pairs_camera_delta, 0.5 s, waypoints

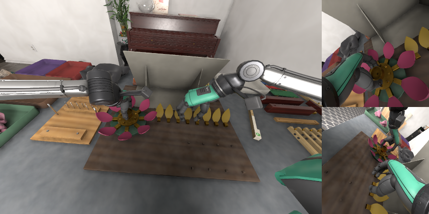R 109 41 407, -6 70 71, -99 -13 4, 33, tips 15 23 125, 24 71 126, 6 71 125, -10 40 66, -21 40 59. L -143 21 454, -7 71 70, 9 71 -70, 38, tips 16 -19 124, 24 -72 125, 6 -72 125, -10 -42 56, -22 -42 51. Base. Camera 425, 6 -71 -71

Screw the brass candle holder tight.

R: position x=+0 y=-1 z=+0 grip=+1 thumb thumb_x=+0 thumb_y=-1 thumb_z=+0 index index_x=+0 index_y=+0 index_z=+0 ring ring_x=+0 ring_y=+0 ring_z=-1 little little_x=+0 little_y=+0 little_z=+0 | L: position x=-1 y=+1 z=+1 rotation rx=-2.0 ry=+22.7 rz=+22.3 grip=-15 thumb thumb_x=+0 thumb_y=-17 thumb_z=-3 index index_x=-1 index_y=+9 index_z=-2 middle middle_x=+0 middle_y=+8 middle_z=-2 ring ring_x=-1 ring_y=-1 ring_z=-1 little little_x=+1 little_y=+1 little_z=+1 | base forward=+0 left=+0 turn_left=+0.0
